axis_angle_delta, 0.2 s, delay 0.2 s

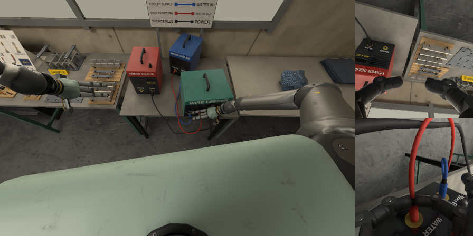R 478 -240 52, 16 64 -76, -1 77 64, 2, tips 0 -12 129, 23 78 145, 0 8 131, -23 78 146. L 531 372 389, 50 0 -87, 0 100 0, 30, tips 0 25 129, 23 -103 129, 0 -23 130, -23 -102 129. Base. Camera 113 -9 844, 44 -7 -90, -15 -99 0

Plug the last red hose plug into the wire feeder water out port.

right position: -0.4 0.2 0.1; rotation: 0.02 -1.00 -0.06 0.9; gripper: 0.0; thumb: 0.0 1.9 -1.5; index: 0.0 -0.1 0.1; middle: 0.0 -2.9 -2.6; ring: 0.0 0.0 0.0
left position: 0.2 0.0 -0.1; rotation: -0.09 0.99 -0.14 0.1; gripper: 3.0; thumb: 0.0 0.0 0.0; index: 0.0 0.0 0.0; middle: 0.0 0.0 0.0; ring: 0.0 0.0 0.0
base: 0.1 0.0 0.0
